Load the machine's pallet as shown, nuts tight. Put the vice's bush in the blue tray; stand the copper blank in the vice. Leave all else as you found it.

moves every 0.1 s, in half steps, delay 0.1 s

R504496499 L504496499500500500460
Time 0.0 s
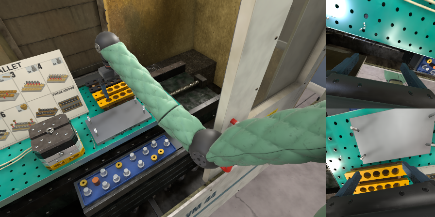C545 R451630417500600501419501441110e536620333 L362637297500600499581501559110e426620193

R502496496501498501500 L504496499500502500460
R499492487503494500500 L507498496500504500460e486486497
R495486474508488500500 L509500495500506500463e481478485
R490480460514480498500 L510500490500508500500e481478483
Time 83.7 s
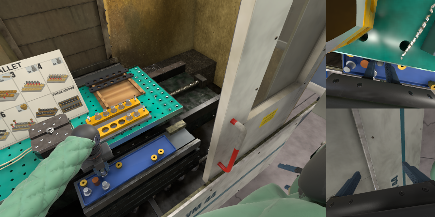C545 R631712354452557567534582454110e754601330 L438673346500600499584501554024e423583225

hold
hold
L503498500
hold
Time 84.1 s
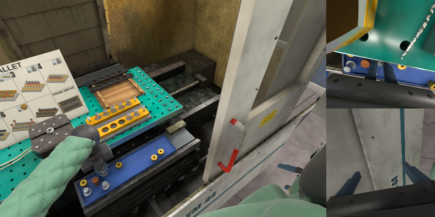C545 R631712354452557567534582454110e754601330 L438673346500600499584500554016e423583225

hold
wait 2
L501486499
L503468500
L501440501
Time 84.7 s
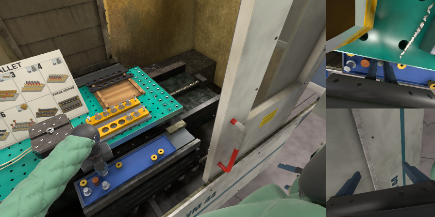C545 R631712354452557567534582454110e754601330 L438671346500600499584500554016e423583225

L501416501
L504396504
L510388507
L512392516
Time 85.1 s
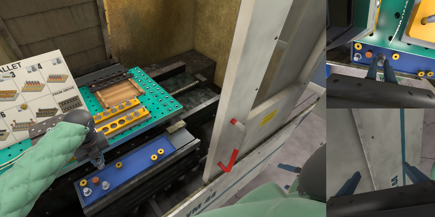C545 R631712354452557567534582454110e754601330 L438651347500600499584500554016e420575223

L515402530
L523426553e494514558
L532450574e501536582
L542472593e509554602
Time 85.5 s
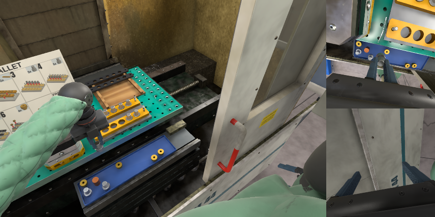C545 R631712354452557567534582454110e754601330 L442635357500600499584500554016e418576233

L544486599
L542498596
L539504590
L534510573
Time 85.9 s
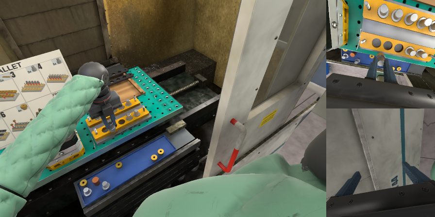C545 R631712354452557567534582454110e754601330 L451635377500600498584501554016e422587254

L528512556501500501500
L517510539
L511508520
L505504509
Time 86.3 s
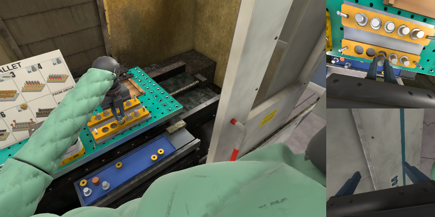C545 R631712354452557567534582454110e754601330 L455637386500600499584501554016e425591263

hold
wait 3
L500498497
L499498496
L499498496
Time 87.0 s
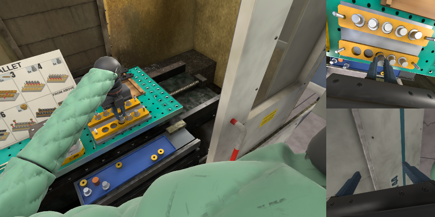C545 R631712354452557567534582454110e754601330 L455638387500600499584501554016e425592264

hold
L500498497
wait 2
L499498499
L499500499
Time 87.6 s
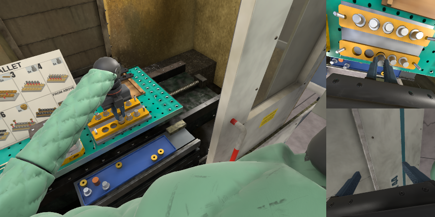C545 R631712354452557567534582454110e754601330 L455638387500600499584501554016e425592264

L499502499
L500508497
L501512499
L503516497
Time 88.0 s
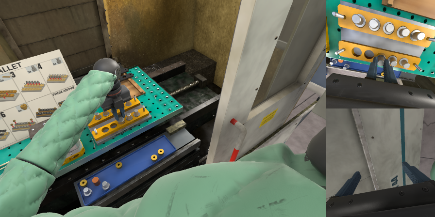C545 R631712354452557567534582454110e754601330 L454640387500600499584501554016e426593263

L501514499
L501510499
hold
L501500499
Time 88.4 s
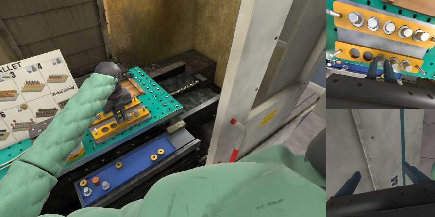C545 R631712354452557567534582454110e754601330 L455642387500600499584501554016e426594263

hold
hold
L501502499500500500515
L501502499500500500508
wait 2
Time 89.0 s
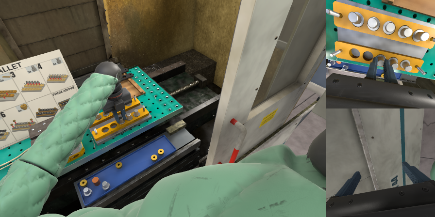C545 R631712354452557567534582454110e754601330 L455643387500600499584501554032e426594264

hold
hold
L500488497
L500476497
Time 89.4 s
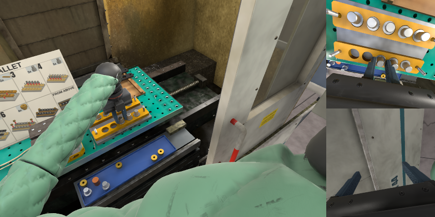C545 R631712354452557567534582454110e754601330 L455643387500600499584501554024e426594263

L499460493
L498444480
L494446459
L487466435
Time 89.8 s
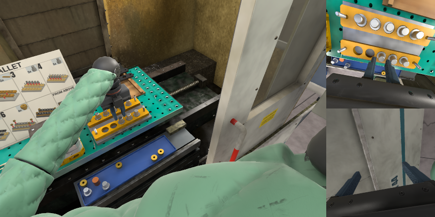C545 R631712354452557567534582454110e754601330 L454634384499600499584501554024e424590260

L482498415500500500508
L480524400e484464405
L478544396
L477556400
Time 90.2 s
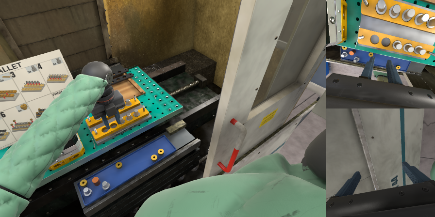C545 R631712354452557567534582454110e754601329 L450635366499600499584501555032e420582241

L478568405
L481570410
L482572418
L482574420
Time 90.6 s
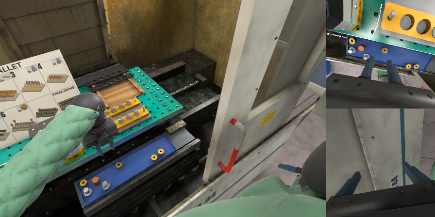C545 R631712354452557567534582454110e754601330 L446650347499600499584501554032e420576223

L486566433
L489556447
L492542463
L496526476
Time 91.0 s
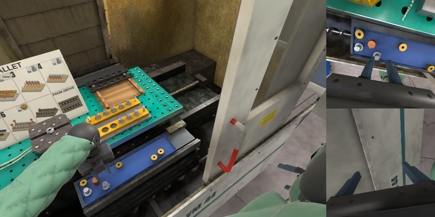C545 R631712354452557567534582454110e754601330 L442664334500600499584501554032e421572215

L499514487
hold
L503498500
hold
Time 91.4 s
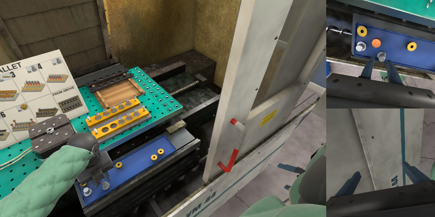C545 R631712354452557567534582454110e754601330 L442667332500600499584501554032e421572214

hold
hold
hold
L504496502
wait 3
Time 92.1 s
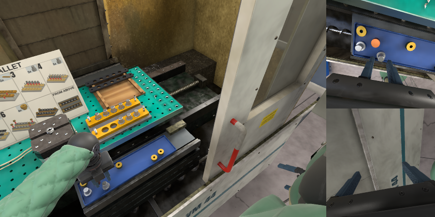C545 R631712354452557567534582454110e754601330 L442667333500600499584501554032e421573214

L503504500
L504512502
L504520502
L503522500
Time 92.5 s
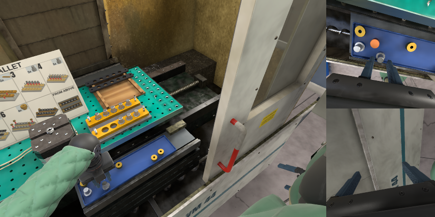C545 R631712354452557567534582454110e754601330 L442669333500600499584501554032e422574215

L503520500
L503512500
L503504500
hold
